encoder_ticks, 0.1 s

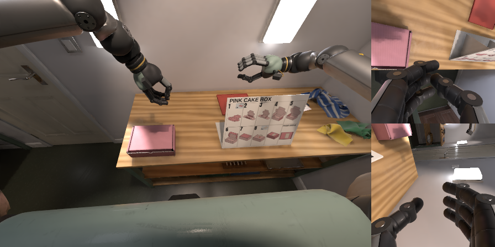R joints 89 67 -90 77 -34 63 58, 631 -295 1187, 21 94 -26, 6 26 97, 29, tips 0 -24 145, 23 23 146, 0 23 146, -23 23 146. L joints 119 38 -101 111 -62 26 -91, 505 49 1165, 5 -40 -91, 11 -91 41, 0, tips 0 4 144, 23 -1 145, 0 -9 147, -23 -3 145. Torso joints 786. Base. Head -4 54. Camera 128 -6 1503, 58 -4 -81, -7 -100 0
3066,2813,1021,2929,1659,2762,2705,29,0,-24,145,23,23,146,0,23,146,-23,23,146,3397,2478,902,3310,1338,2339,1018,0,0,4,144,23,-1,145,0,-9,147,-23,-3,145,786,0,0,2048,2004,2661

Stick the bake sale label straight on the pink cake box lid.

3066,2812,1021,2927,1659,2763,2705,29,0,-24,145,23,22,146,0,22,146,-23,22,146,3397,2477,902,3309,1338,2339,1018,0,0,-2,141,23,-1,145,0,-2,145,-23,-2,145,786,-1,-55,2050,2004,2661
